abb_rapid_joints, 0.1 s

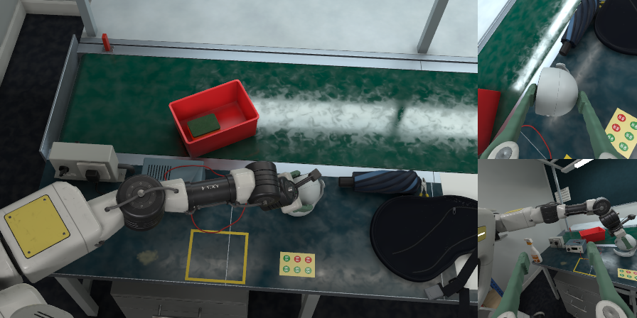R joints 33 66 -1 142 -30 21 -99, 407 -150 367, 20 98 -7, 97 -21 -12, 124. L joints 116 -6 -99 27 -57 -19 -85, 879 109 120, 56 11 -82, -33 -88 -34, 86. Torso joints 410. Camera 270 -341 1557, 33 39 -86, 76 -65 -1
T_ROB_R: MoveAbsJ [33.1,65.9,-1.2,142.3,-30.1,21.2,-99.1], vmax, fine, tool0;
T_ROB_R: g_MoveTo 124.0;
T_ROB_L: MoveAbsJ [116.0,-6.1,-99.1,27.5,-57.2,-19.1,-84.5], vmax, fine, tool0;
T_ROB_L: g_MoveTo 86.4;
Set_torso [409.8];

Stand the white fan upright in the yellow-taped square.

T_ROB_R: MoveAbsJ [33.3,66.0,-1.0,142.5,-30.0,21.2,-98.7], vmax, fine, tool0;
T_ROB_L: MoveAbsJ [117.9,-0.1,-94.3,41.0,-62.7,-25.5,-79.4], vmax, fine, tool0;
T_ROB_L: g_MoveTo 76.3;
Set_torso [408.0];
